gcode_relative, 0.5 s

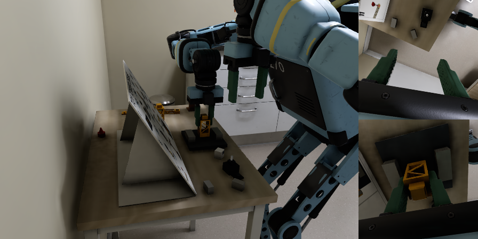R 374 -28 72, 0 1 -100, -100 5 0, 33. L 363 224 250, 0 1 -100, -98 -17 0, 66. Base. Camera 668 781 456, -23 -89 -40, -97 25 1

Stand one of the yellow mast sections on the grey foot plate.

T1 G91 G1 X-0.3 Y-0.1 Z-10.4 A0.0 B0.0 C0.0 S0.0
